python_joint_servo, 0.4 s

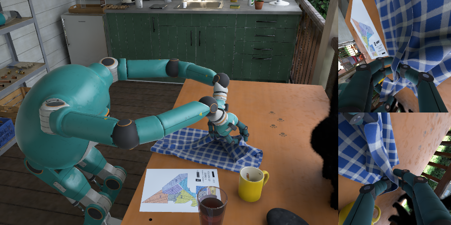R joints 120 48 -76 69 82 -53 5, 764 -43 110, 55 35 -76, 49 60 63, 0, tips 0 -5 145, 12 5 147, -12 4 146. L joints 112 47 -66 62 -62 68 105, 659 6 82, 0 -67 -75, 33 71 -63, 0, tips 0 6 141, 12 -10 144, -12 -7 144. Torso joints 308. Camera 736 -1013 783, -22 83 -50, 97 24 -4
right.servo_j([2.099, 0.841, -1.325, 1.198, 1.438, -0.918, 0.085])
right.gripper.move(0.000)
right.move_thumb(0.000, -0.005, 0.145)
right.move_index(0.012, 0.005, 0.147)
right.move_middle(-0.012, 0.004, 0.146)
left.servo_j([1.959, 0.821, -1.151, 1.090, -1.074, 1.187, 1.839])
left.gripper.move(0.000)
left.move_thumb(0.000, 0.006, 0.141)
left.move_index(0.012, -0.010, 0.144)
left.move_middle(-0.012, -0.007, 0.144)
torso.move(0.308)

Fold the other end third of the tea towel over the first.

right.servo_j([2.132, 0.770, -1.342, 1.088, 1.429, -0.937, -0.262])
right.move_thumb(0.000, 0.025, 0.125)
right.move_index(0.012, -0.021, 0.132)
right.move_middle(-0.012, -0.020, 0.133)
left.servo_j([1.986, 0.765, -1.172, 0.979, -1.066, 1.216, 1.908])
left.move_thumb(0.000, -0.013, 0.130)
left.move_index(0.012, 0.008, 0.136)
left.move_middle(-0.012, 0.008, 0.136)
